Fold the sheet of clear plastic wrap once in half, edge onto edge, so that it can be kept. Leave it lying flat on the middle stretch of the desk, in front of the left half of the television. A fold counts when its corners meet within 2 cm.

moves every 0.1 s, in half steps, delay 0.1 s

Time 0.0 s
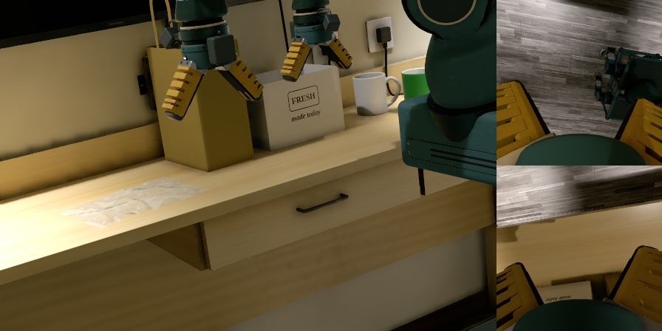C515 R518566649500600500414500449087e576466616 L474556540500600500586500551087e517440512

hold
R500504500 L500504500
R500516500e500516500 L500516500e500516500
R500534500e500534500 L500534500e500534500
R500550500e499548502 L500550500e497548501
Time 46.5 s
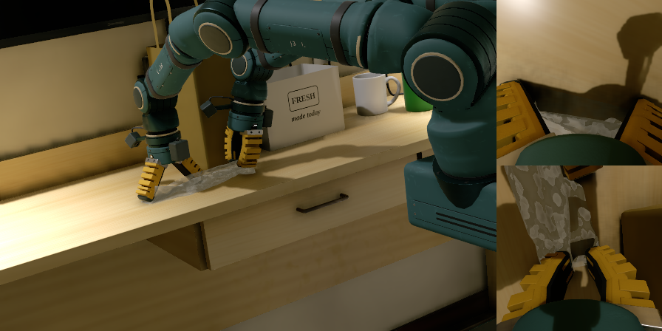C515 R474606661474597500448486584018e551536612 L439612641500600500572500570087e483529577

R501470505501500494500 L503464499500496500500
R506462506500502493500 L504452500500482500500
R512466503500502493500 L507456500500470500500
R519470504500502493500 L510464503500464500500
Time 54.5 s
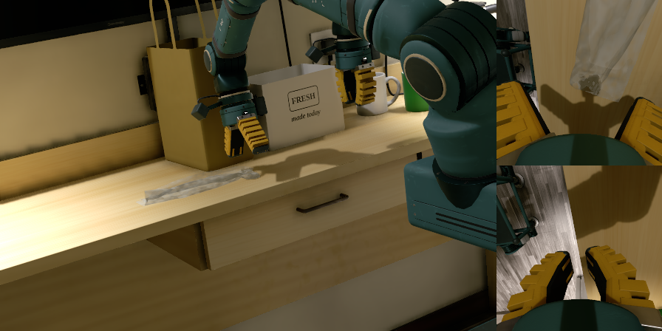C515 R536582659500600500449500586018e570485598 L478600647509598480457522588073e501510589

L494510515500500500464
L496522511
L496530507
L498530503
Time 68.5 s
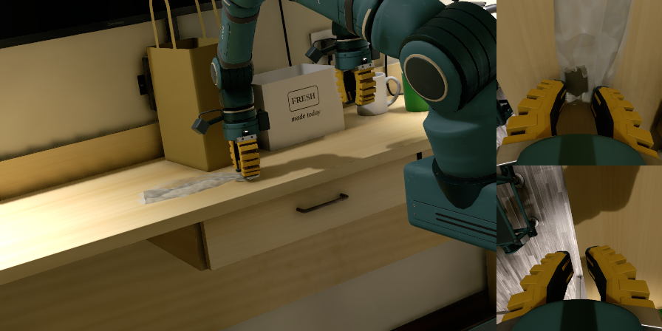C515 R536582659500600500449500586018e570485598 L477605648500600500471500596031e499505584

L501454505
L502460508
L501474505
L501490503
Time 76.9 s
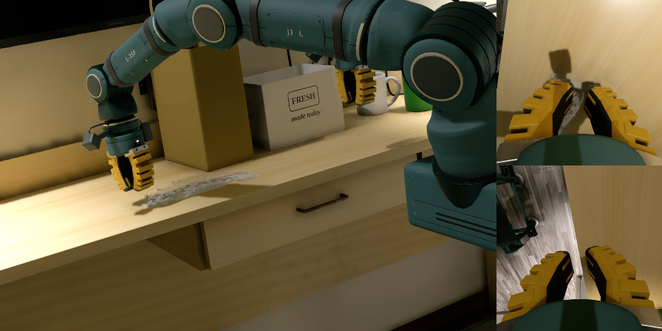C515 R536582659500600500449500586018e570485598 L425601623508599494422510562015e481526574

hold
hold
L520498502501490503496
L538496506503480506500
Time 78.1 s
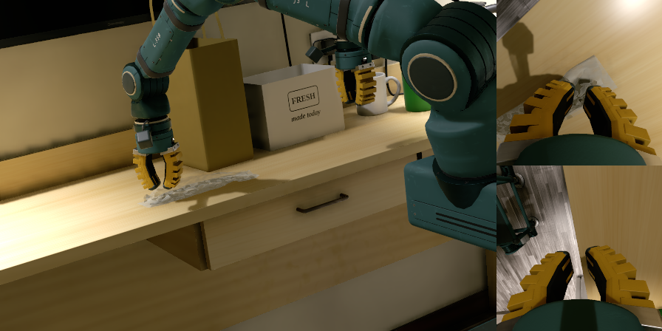C515 R536582659500600500449500586018e570485598 L438604625497600501402497519013e488509574

L504538500
L502528501
L500516500
hold
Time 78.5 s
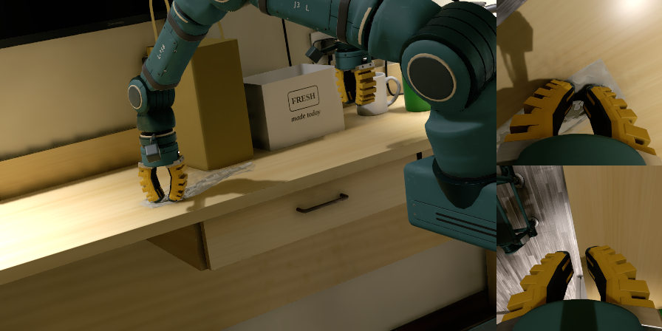C515 R536582659500600500449500586018e570485598 L438609625497600500402497517013e488512576

hold
hold
hold
hold
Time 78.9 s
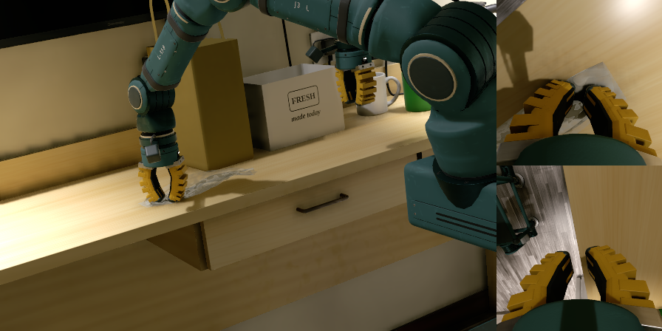C515 R536582659500600500449500586018e570485598 L438609625497600500402497517013e488512575

hold
hold
L488504500500500500539
L477504503501500498500
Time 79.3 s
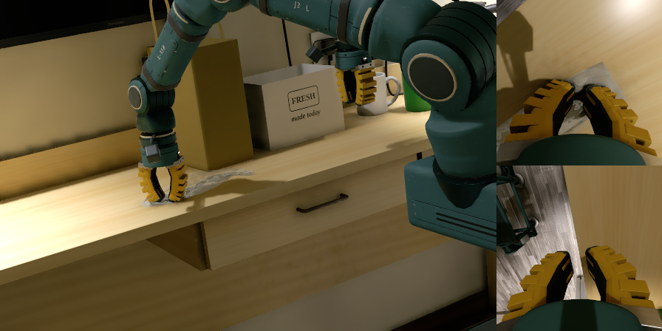C515 R536582659500600500449500586018e570485598 L437609626497600500401497517013e487512575

L466506506499500497500
L466508506
L476508505
hold
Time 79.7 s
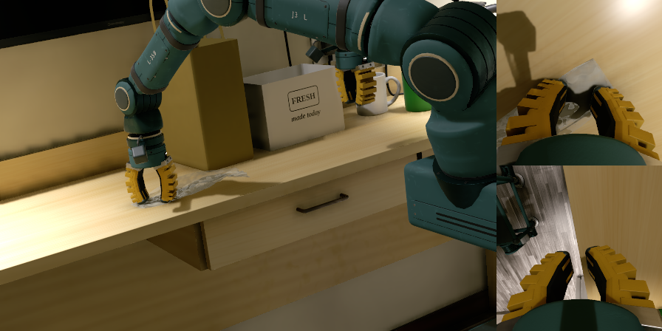C515 R536582659500600500449500586018e570485598 L432609626498600500401499517052e485518576

hold
L503508499500502500500
hold
hold
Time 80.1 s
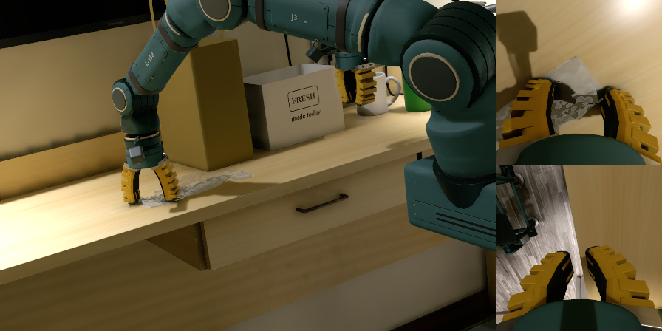C515 R536582659500600500449500586018e570485598 L431609626499600500402499517053e485518576

L501508498500500500500
L500504500500504500500
L500494500500512500500
L502480501499522502500
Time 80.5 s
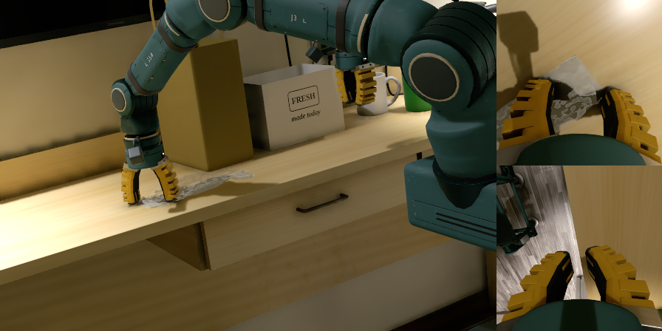C515 R536582659500600500449500586018e570485598 L431609626500600500402499521054e485518575

L502466501499528502500
L502460501500532500500
L502462501501534498500
L500462500500534500500
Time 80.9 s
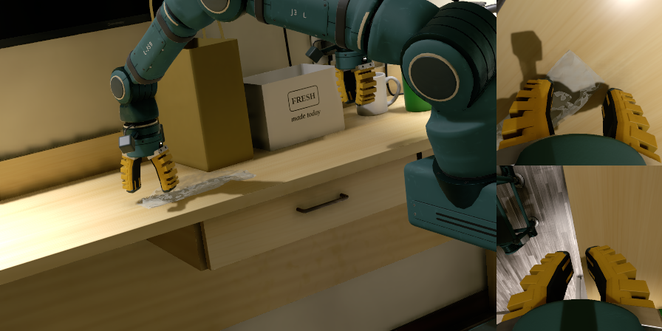C515 R536582659500600500449500586018e570485598 L432602627499600501409499541054e485514573

L502466501498532499500
L503466502498532499500
L503470502498532499500
L502476501500526500500
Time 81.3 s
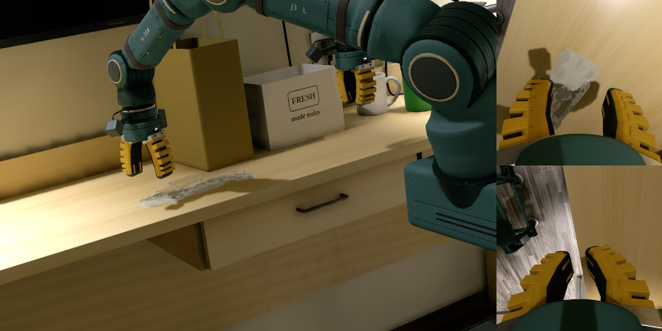C515 R536582659500600500449500586018e570485598 L432595627500600500421500561054e485510572

L502488501
hold
hold
hold
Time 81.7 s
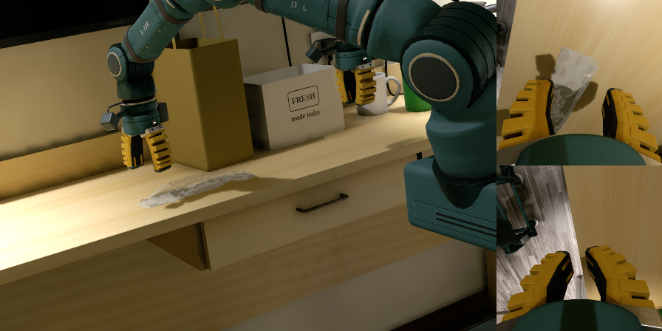C515 R536582659500600500449500586018e570485598 L432593627499600500424500565054e486510571

L523504516496508495460
L547510530490516489460
L562518541487522487460
L560524540484524488460
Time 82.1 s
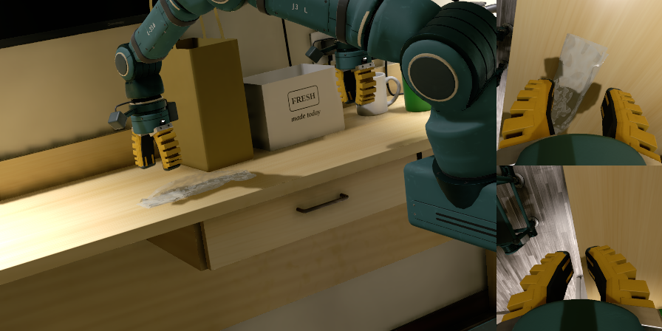C515 R536582659500600500449500586018e570485598 L440595632505600494431507572034e487512576

L553530536482526487500
L543530530483524485500
L527530521487520487500
L515526514491514492500
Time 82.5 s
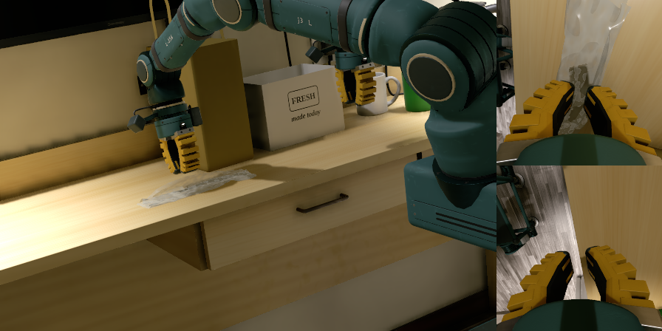C515 R536582659500600500449500586018e570485598 L449601638512598482445522581014e490522584

L506522510495508497500
L499520509500504500500
L494520506
L494520506503500502500
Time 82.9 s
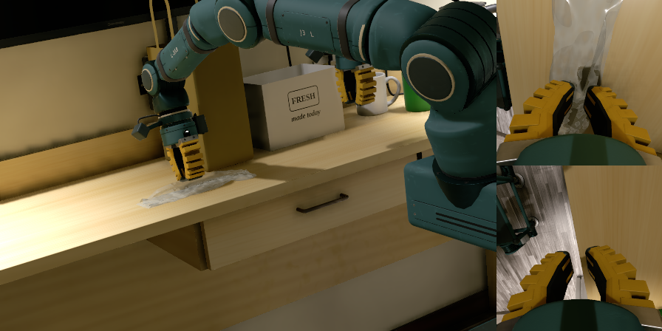C515 R536582659500600500449500586018e570485598 L449605640512597480449524583014e491528587

L497520505
L497518505505500503500
L497516501512500507500e490478482
L501510498519500511500
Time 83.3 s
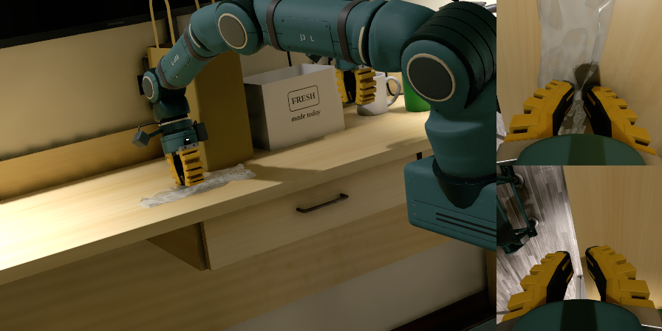C515 R536582659500600500449500586018e570485598 L449609641510598484448519584013e490528586

L502510497516500509497
hold
L500506500
hold
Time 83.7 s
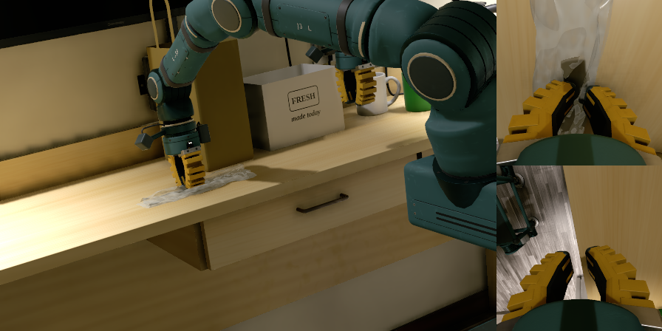C515 R536582659500600500449500586018e570485598 L449609641505599491448510585012e489523583

hold
hold
L507504488505498503540
L514504476510498506540
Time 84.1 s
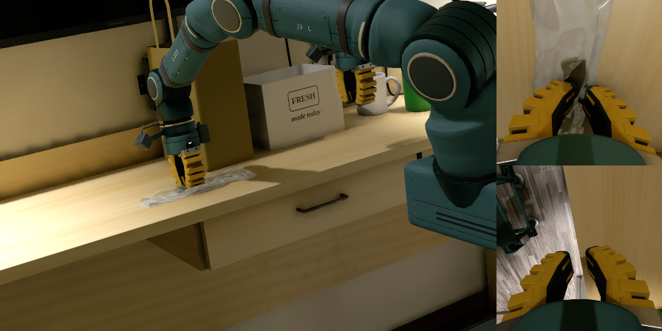C515 R536582659500600500449500586018e570485598 L449609640505600493447509585012e489521582

L520506466510500506540
L520508466507500504540
L513508478502500501529
L506508490
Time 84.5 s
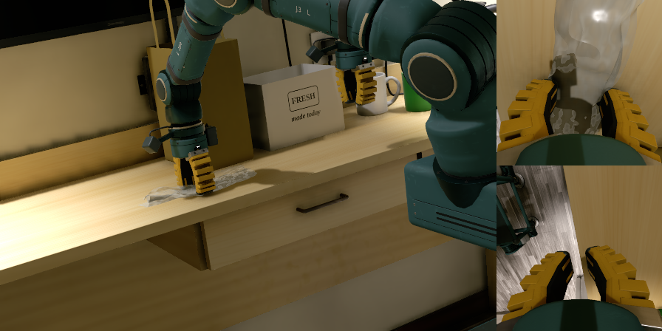C515 R536582659500600500449500586018e570485598 L453609634501600499447502585056e489512577

hold
L501508498498500499500
hold
hold
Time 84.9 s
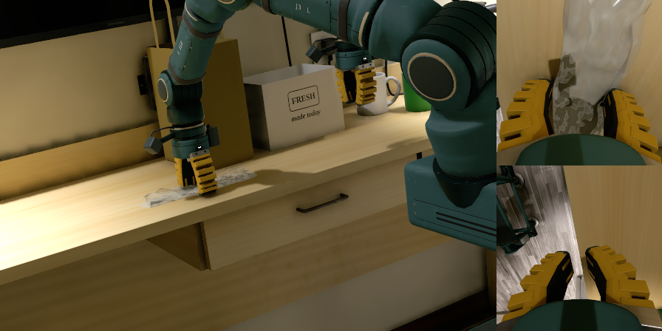C515 R536582659500600500449500586018e570485598 L453609634501600499447501585056e489511577

hold
hold
hold
hold
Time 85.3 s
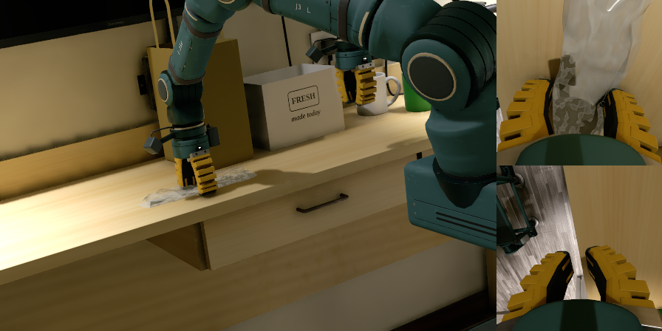C515 R536582659500600500449500586018e570485598 L453609634501600499447501585056e489511577

L499504502486500492500
L499500502478500487500
L499502502481500489500
L500504500
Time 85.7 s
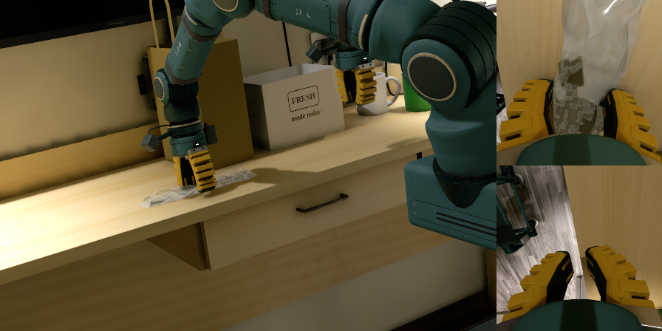C515 R536582659500600500449500586018e570485598 L452608635506599490447512584056e489515580

hold
hold
hold
L496504507491500495489
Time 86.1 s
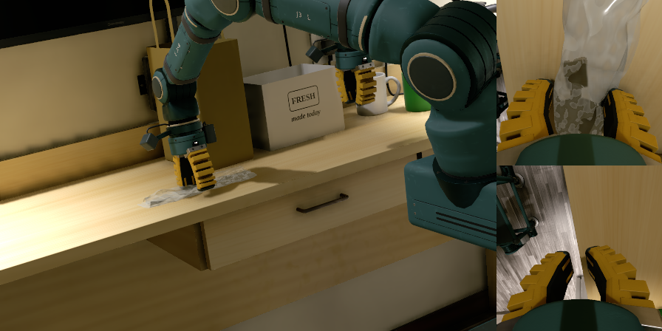C515 R536582659500600500449500586018e570485598 L452608635507599489448513584056e489516580

L493502512488500493500
L497506510498500499500
L501510503514500508500
L504514498521500512500
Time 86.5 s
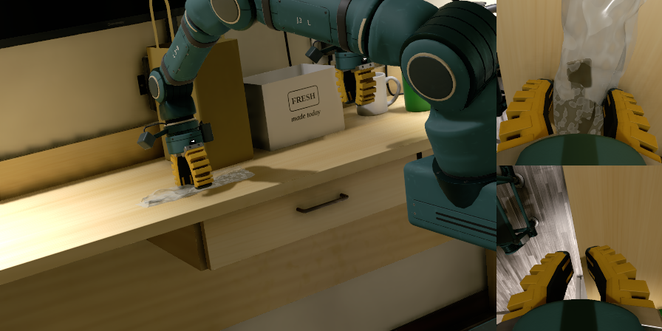C515 R536582659500600500449500586018e570485598 L451608636506599490447512584049e489517581

L503514495521500512500
L502512497514500508500
hold
hold
